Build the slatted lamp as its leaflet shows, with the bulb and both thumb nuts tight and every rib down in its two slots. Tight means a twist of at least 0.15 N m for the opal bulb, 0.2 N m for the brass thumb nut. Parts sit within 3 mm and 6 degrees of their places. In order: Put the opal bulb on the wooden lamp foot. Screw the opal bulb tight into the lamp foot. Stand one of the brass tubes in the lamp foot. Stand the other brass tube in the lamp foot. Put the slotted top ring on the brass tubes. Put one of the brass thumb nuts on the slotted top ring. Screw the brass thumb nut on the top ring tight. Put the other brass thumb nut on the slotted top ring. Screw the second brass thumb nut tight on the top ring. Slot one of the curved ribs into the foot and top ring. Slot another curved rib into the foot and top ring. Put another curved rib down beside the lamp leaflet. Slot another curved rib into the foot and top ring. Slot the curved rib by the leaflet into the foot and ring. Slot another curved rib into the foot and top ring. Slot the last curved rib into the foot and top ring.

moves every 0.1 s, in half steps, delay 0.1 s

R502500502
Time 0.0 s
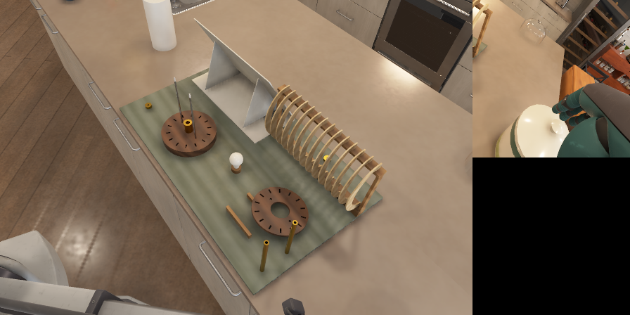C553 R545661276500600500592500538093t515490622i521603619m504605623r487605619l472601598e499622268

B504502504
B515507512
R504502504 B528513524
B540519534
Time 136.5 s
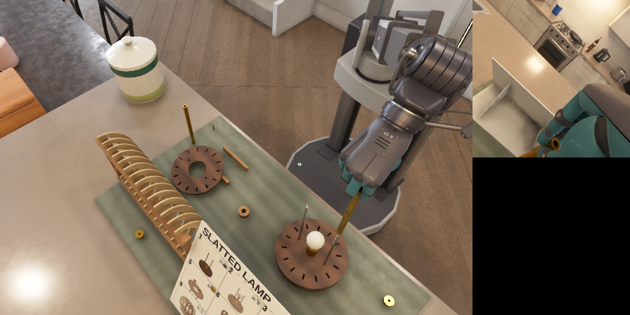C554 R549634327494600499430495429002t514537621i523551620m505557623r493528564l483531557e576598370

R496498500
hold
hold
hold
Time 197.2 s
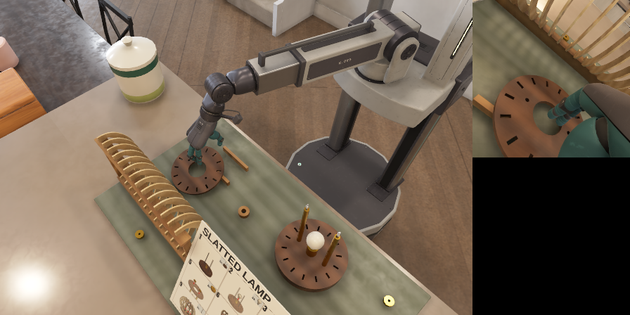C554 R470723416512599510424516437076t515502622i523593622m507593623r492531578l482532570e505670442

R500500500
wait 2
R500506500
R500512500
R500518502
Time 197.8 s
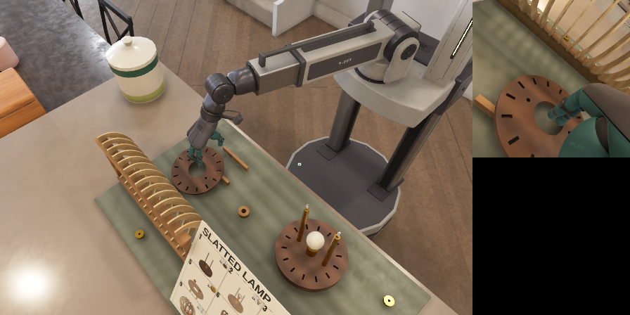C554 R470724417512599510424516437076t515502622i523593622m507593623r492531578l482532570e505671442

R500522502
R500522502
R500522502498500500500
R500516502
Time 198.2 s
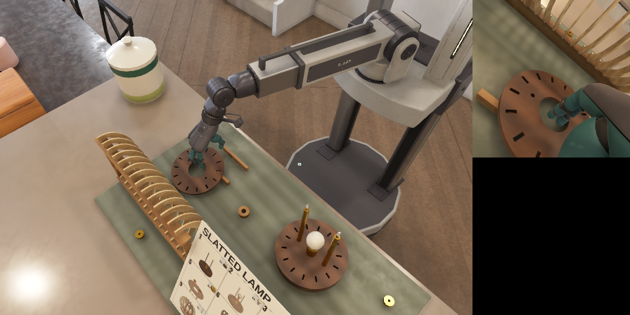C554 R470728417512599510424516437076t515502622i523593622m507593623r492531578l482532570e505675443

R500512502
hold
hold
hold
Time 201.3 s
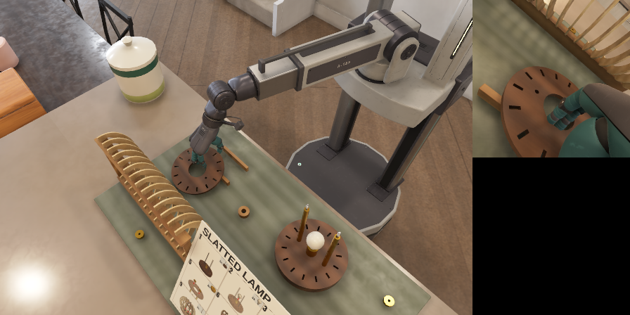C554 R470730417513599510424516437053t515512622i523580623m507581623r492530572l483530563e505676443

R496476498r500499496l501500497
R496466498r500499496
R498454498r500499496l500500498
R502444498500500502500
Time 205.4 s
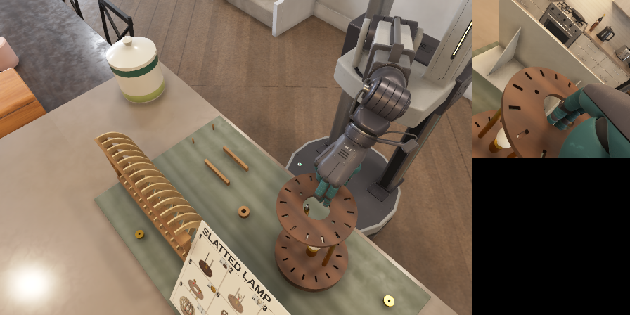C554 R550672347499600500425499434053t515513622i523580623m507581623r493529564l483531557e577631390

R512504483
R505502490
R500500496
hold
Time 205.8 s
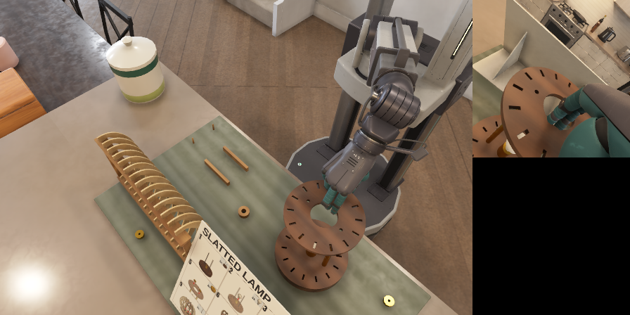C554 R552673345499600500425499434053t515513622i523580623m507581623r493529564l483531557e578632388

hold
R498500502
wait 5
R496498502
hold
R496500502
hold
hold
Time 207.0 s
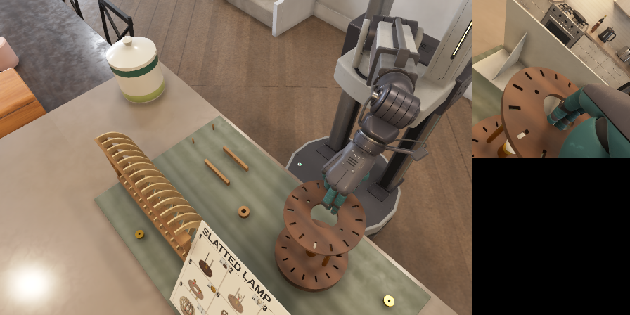C554 R552673345499600500425499434053t515513622i523580623m507581623r493529564l483531557e578632388

R498502502
R498506502498500498500t500524494i501487499m498486497
R498510504
R498512504496500498500
R498510504496500498500
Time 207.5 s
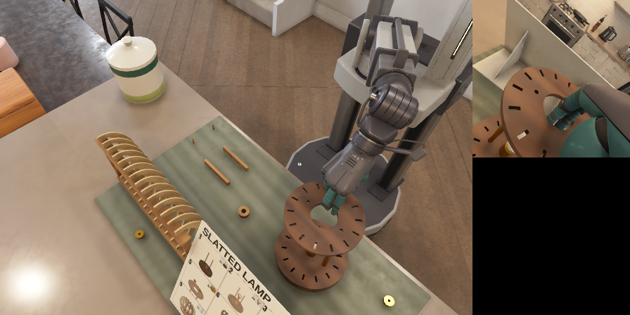C554 R552675345500600499425499434053t514513622i524580623m506581623r493529564l483531557e578634389

R498508504498500498500
hold
hold
hold
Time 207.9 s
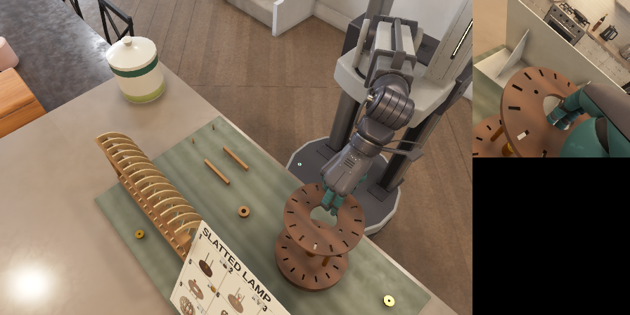C554 R552676346501600498425500434053t514513622i524580623m506581623r493529564l483531557e578635390

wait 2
R498500500500502500500
R498500498500504500500t502524494
R498502498500504500500
R498502500
R498504502
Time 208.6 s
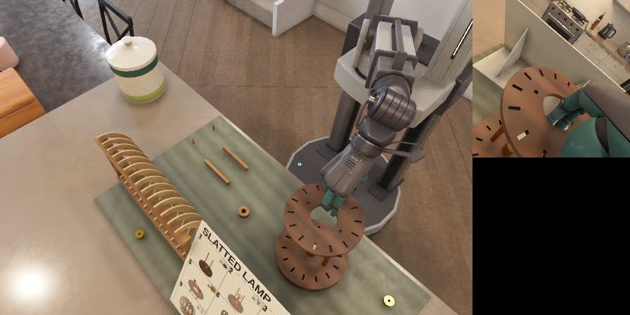C554 R552676345501600498424500436053t515513622i524580623m506581623r493529564l483531557e578635389

R496506502
R496508500
R498506500
R498506500
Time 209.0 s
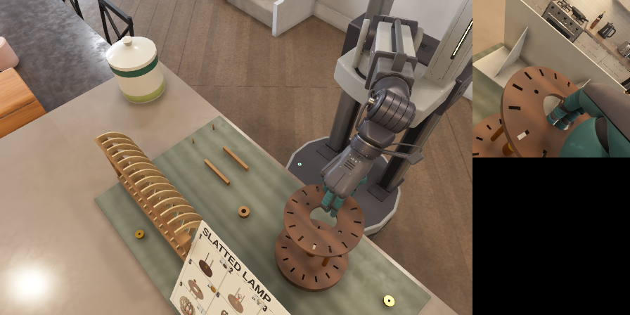C554 R552678345501600498424500436053t515513622i524580623m506581623r493529564l483531557e578636389

R498506500
R496506500
R496506500
R498506500
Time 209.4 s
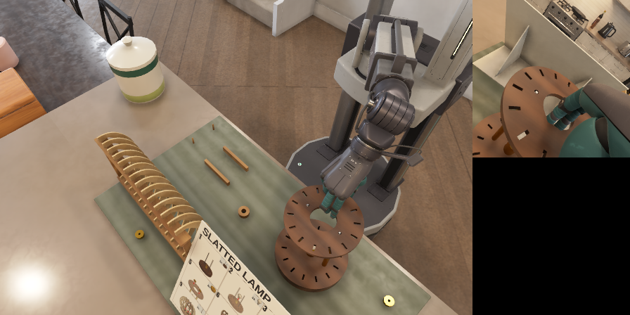C554 R552679345501600498424500436053t514513622i524580623m506581623r493529564l483531557e578638389

R498502500t503525494
hold
hold
R496500502502500500500
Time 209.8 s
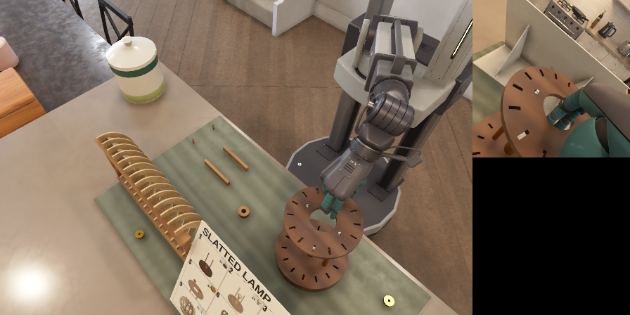C554 R552680345501600498423500436053t515513622i524580623m506581623r493529564l483531557e579638389

R496500502504500502500
R498500502504500504500
R498502500
R496504500
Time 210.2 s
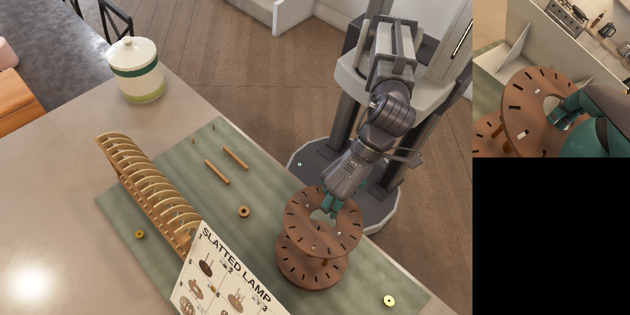C554 R552680345499600500424500436053t515513622i524580623m506581623r493529564l483531557e579638389

R496504500
R496506500
R498506500
R496506502
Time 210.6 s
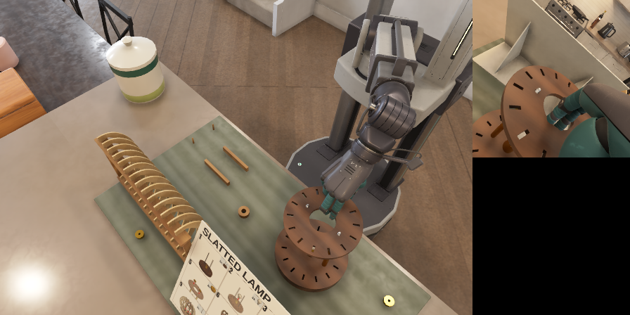C554 R552681345499600500424500435053t515513622i524580623m506581623r493529564l483531557e579639389

R496506502
hold
R498504500
hold
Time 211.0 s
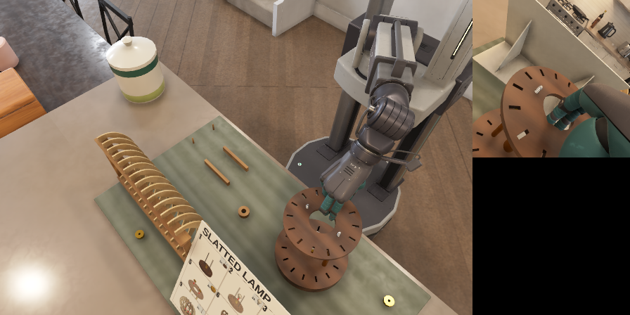C554 R552682345499600500424500435053t515513622i524580623m506581623r493529564l483531557e579640389

R498502502
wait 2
Rt501513498i500493500m499493499
Rt501500500i500501500m499500500r500500499
Rt500499500m500501500r500500499
Rr499500500
Rt500499500i501500500m500501500r499500500
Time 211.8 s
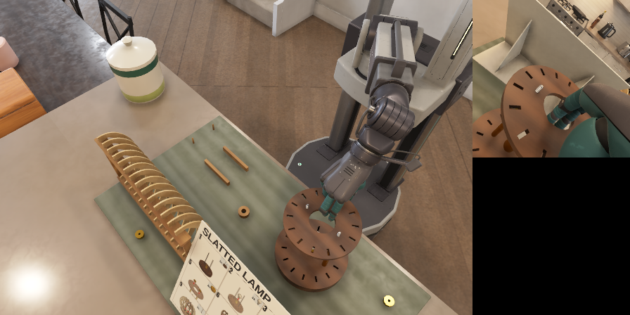C554 R552682346499600500424499436057t515511622i524583623m507584623r492529565l483531557e579640389

Rt500499500i500501500r500500499
Rt500495500i500505500m500504500r500500501l500500501
Rt500492500i500509500m500509500r500500503l500500502
Rt500494500m500507500r499501509l499500508
Rm500504500l500500506
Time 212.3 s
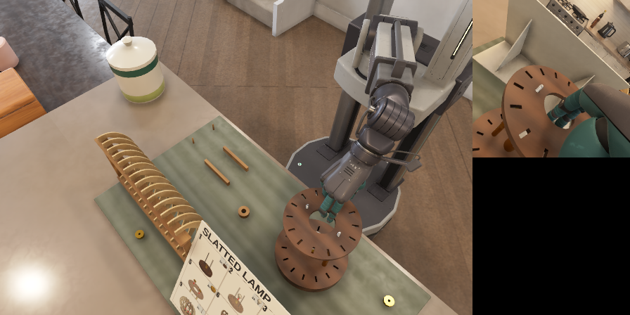C554 R552682346499600500424499436073t515503623i524591622m507591623r492529570l483531561e579640389

Rr499501506l499501509
Rt500501499i500499500r500502505l500502507
Rr500501503l500501503
Rr500501503l500501502
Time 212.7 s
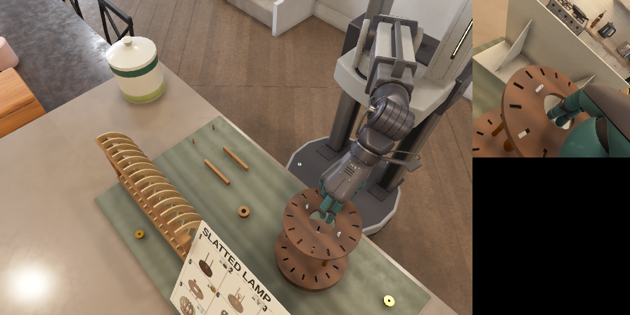C554 R552682346499600500424499436072t515504622i524591622m507592623r492531577l482532568e579640389

Rl500501502
Rl500501503
Rl500500502
R496492500
R496480500
R496468500
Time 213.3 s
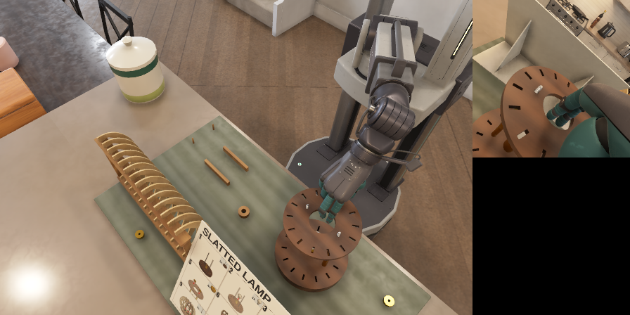C554 R552680346499600500423499436071t515505622i524590622m507592623r492531578l482532570e579639389

R498462498500498500500
R505464494502496500500
R513468487500494498500
R526474478500494498500
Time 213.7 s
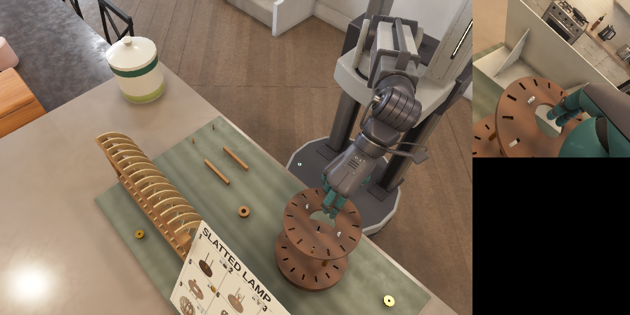C554 R554673344500600500425500434071t515505622i524590622m507592623r492531578l482532570e580632387

R537482471500494498500
R537486469500494500500
R530492477
R517496487
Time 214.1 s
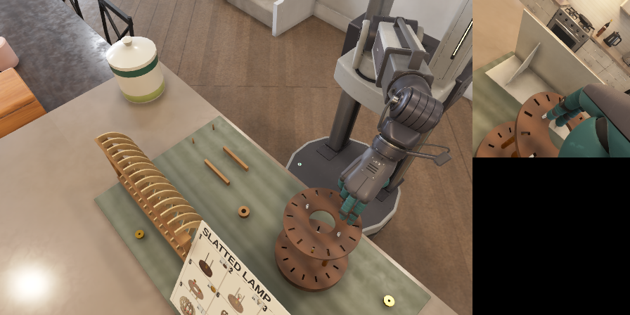C554 R561670338499600501428500431071t515505622i524590622m507592623r492531578l482532570e585629382

R507500495500498498500
hold
hold
hold
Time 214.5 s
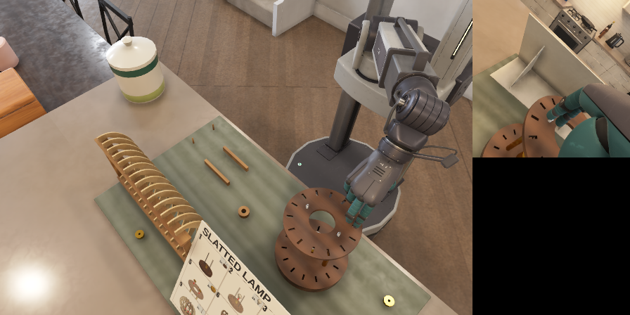C554 R563670337500600501428501430071t515505622i524590622m507592623r492531578l482532570e586629382

Rt500499501i499501500m500499500
Rt500496501i498504499m499487498
Rt500492501i495508498m498466489
Rt500489500i494511497m499454475
Rt500489500i494509497m501460469
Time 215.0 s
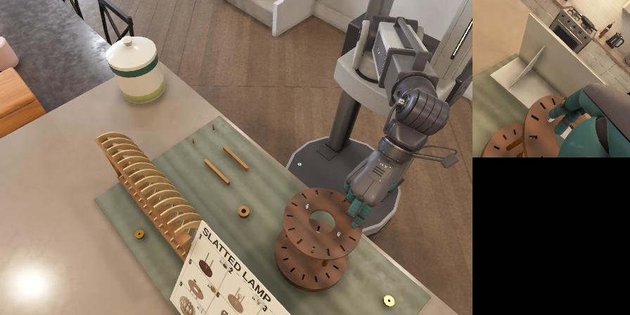C554 R563670338500600501428501430067t515497623i519598621m505560613r492531578l482532570e586629382

Rt500493499m501478476
Rm501491487
Rm500497494
hold
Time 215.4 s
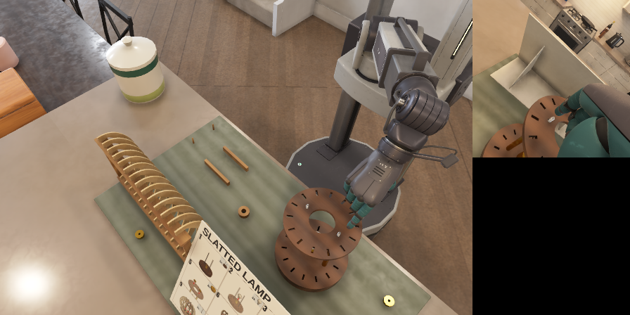C554 R563670337500600501428501430065t515490622i516603619m506537589r492531578l482532570e586629382

R500500498t500504500i500497501
R505500492t500507500i500494502
R516502479500496500500t500510500i499491502
R527504464500494500500t500511500i499490502
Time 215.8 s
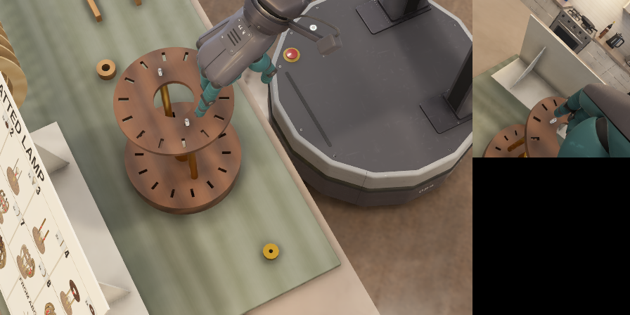C566 R495740377500600501414501449055t515497622i516598620m506537587r492531578l482532570e528699414

R526510443498492500500t500511500i500491502
R530516435498490500500t500511500i500495501
R530522435500490500500t500510500i500495501
R529524437500490500500t500508500i500493501
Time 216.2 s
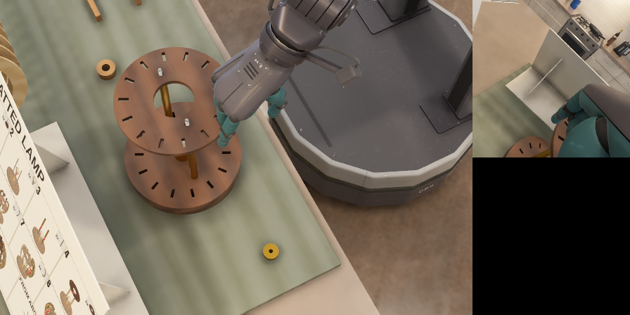C566 R502743364500600501418500443038t515510622i515589622m506536587r492531578l482532570e532701404

R526528445498488498500t500506500i500490501
R522530456498488498500t500504500i500491500
R517534465498490500500t500504500i500495500
R516536469498492500500t500503500i500496500
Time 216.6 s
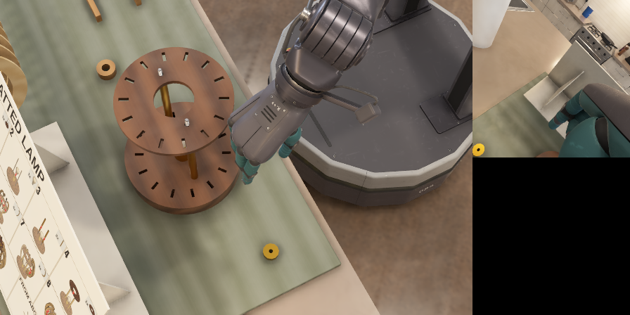C566 R507750353500600500422500437026t515517622i516578623m506536587r492531578l482532570e534707396

R512540474498494500500t500500499i500493500m500500499r500500499
R507546477500496498500t501514497i502478497m501499496r500499496l501500498
R503554477500494498500t500498500i499500500m501500500r500500499l500500501
R501564480500494500500t500499501i499506500m500500501
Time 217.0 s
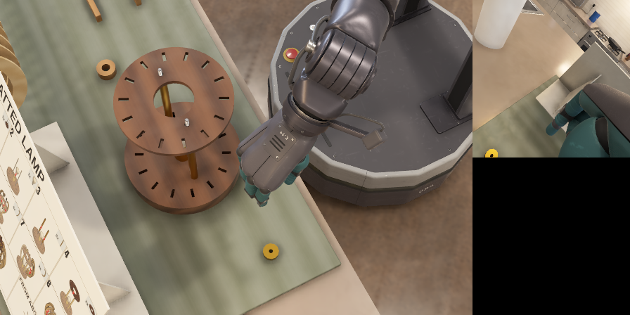C566 R509761347500600500426500433014t516522621i516568623m507536585r492531577l482532569e535715392

R501570480498494500500r500500501
R501572482498494500500
R500578484500494500500
R498580486500494500500
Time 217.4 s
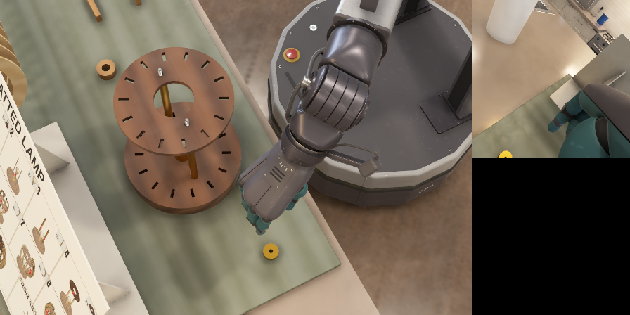C566 R509777343500600500428500430022t515519622i515576623m506536587r492531578l482532571e535728389

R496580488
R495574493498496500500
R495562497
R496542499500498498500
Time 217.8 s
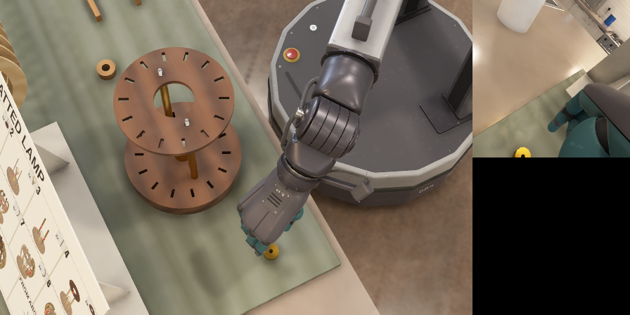C566 R509792341500600500430500428022t515519622i515576623m506536587r492531578l482532571e534741388

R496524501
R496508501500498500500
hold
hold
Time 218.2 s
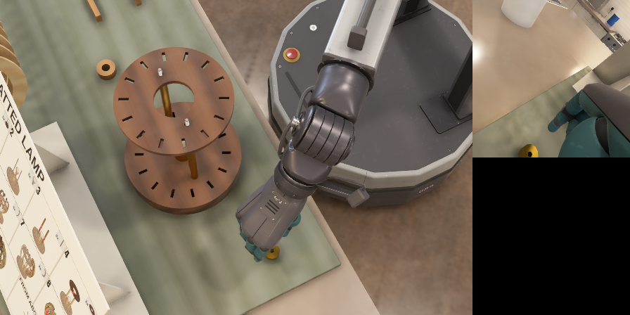C566 R509794341500600500431500428022t515519622i515576623m506536587r492531578l482532571e534744388

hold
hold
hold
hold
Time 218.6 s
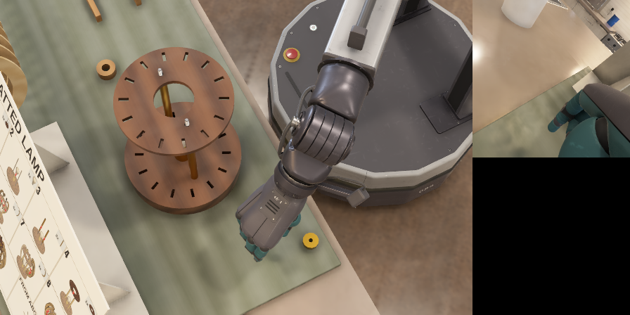C566 R509794341500600500431500428022t515519622i515576623m506536587r492531578l482532571e534744388

R513500506500498500500
R532502511500496500500
R545506515500492500500
R547510517500490500500
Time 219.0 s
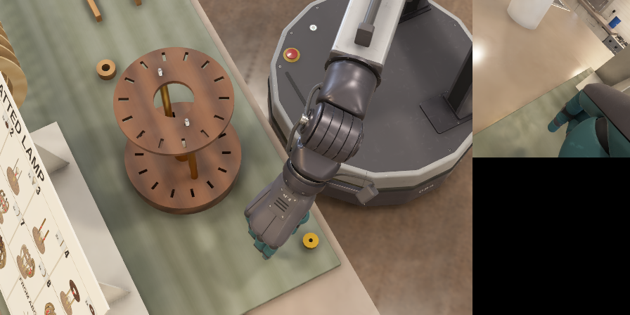C566 R515794343500600500433500426022t515519622i515576623m506536587r492531578l482532571e539744390

R539514514500488498500
R526518510500490498500
R511526504500492500500
R502534502
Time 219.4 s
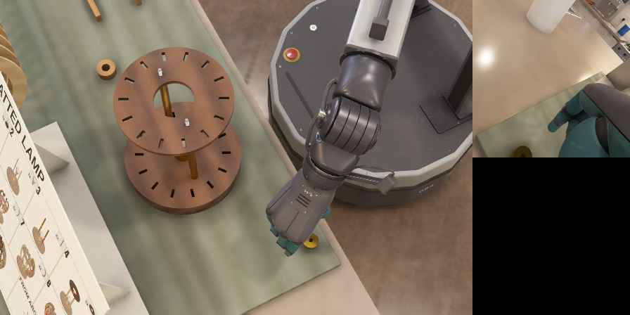C566 R521798345500600500439500421022t515519622i515576623m506536587r492531578l482532571e543748393

R498532500
R498524500
R498512500
R498504500
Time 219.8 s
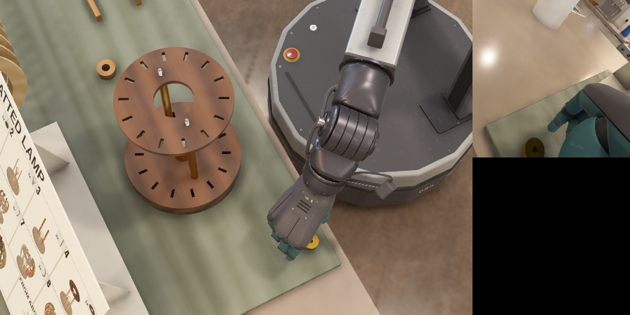C566 R521804345500600500439500421022t515519622i515576623m506536587r492531578l482532571e543752393

hold
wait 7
R507500505500500498500
R515500508
R517500507
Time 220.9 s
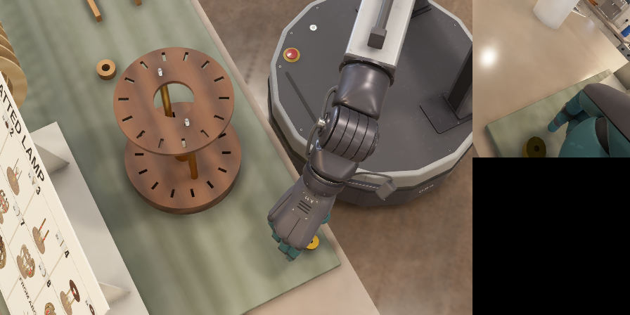C566 R522804345500600500439500421022t515519622i515576623m506536587r492531578l482532571e544752394

R515500504
R510500500
hold
hold
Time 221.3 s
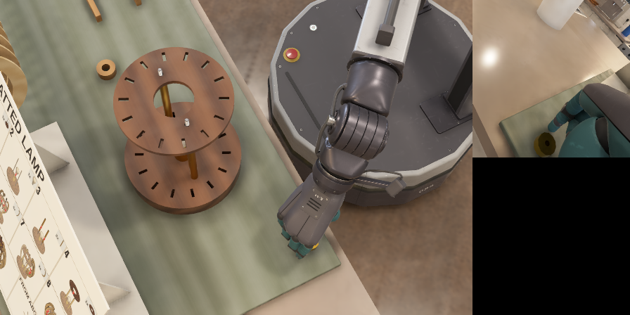C566 R526804346500600500439500421022t515519622i515576623m506536587r492531578l482532571e546752395

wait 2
Rt500505500i500498500
Rt500506500i500496500
Rt500506500
Rt500505500i500497500
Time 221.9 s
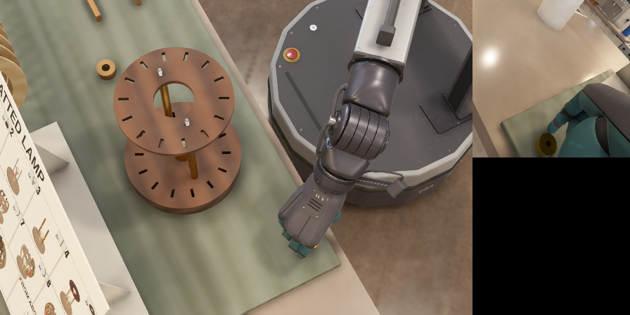C566 R526804346501600500439500421015t515524622i515573623m506536587r492531578l482532571e546752394

Rt500504500i500497500
Rt500504500
Rt500505500i500497500
Rt500505500i500497500
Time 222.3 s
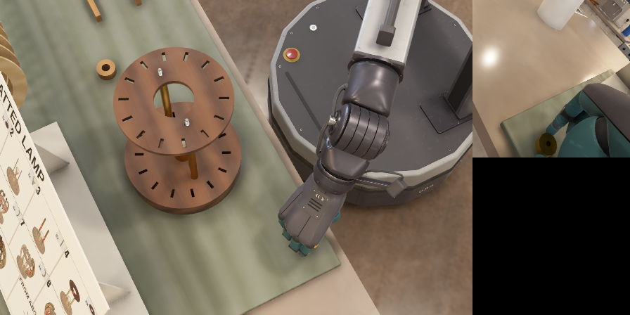C566 R526804346501600500439500421009t516529622i515570623m506536587r492531578l482532571e546752394

Rt500505500i500497500
Rt500505500i500497500
Rt500502499i500499500
Rt500508497i501492499m500499498r500500498l501500499
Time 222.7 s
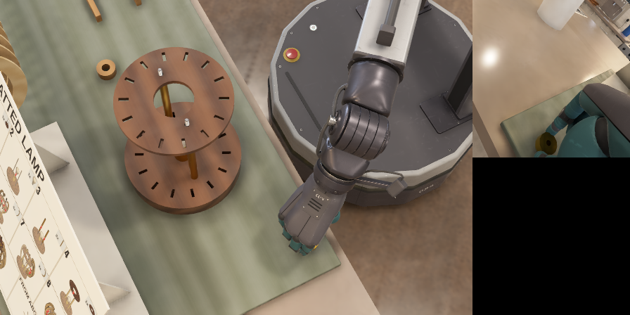C566 R526804346501600500439500421006t516532623i515568623m506536587r492531578l482532571e546752395

Rt501514494i502485497m500498496r500499496l502499496
Rt502518493i503481496m500498496
Rm500498496r500499496l502499496
Rt502518493i503481495m500498496r500499496l502499496
